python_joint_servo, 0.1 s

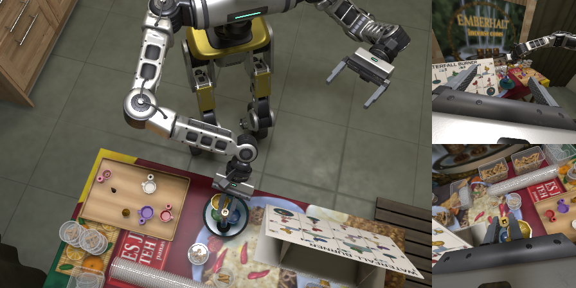R joints 89 29 -101 90 -133 87 103, 586 -192 947, 55 -40 -74, -59 -81 1, 20. L joints 6 41 21 130 -78 65 -36, 398 200 1128, 52 -84 -13, -85 -51 -13, 110. Torso joints 414. Camera 821 -287 2070, -36 10 -93, 26 97 0
right.servo_j([1.547, 0.500, -1.757, 1.569, -2.329, 1.516, 1.796])
right.gripper.move(0.020)
left.servo_j([0.101, 0.716, 0.367, 2.269, -1.360, 1.131, -0.635])
left.gripper.move(0.110)
torso.move(0.414)

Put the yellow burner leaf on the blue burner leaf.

right.servo_j([1.484, 0.483, -1.782, 1.535, -2.383, 1.472, 1.830])
right.gripper.move(0.000)
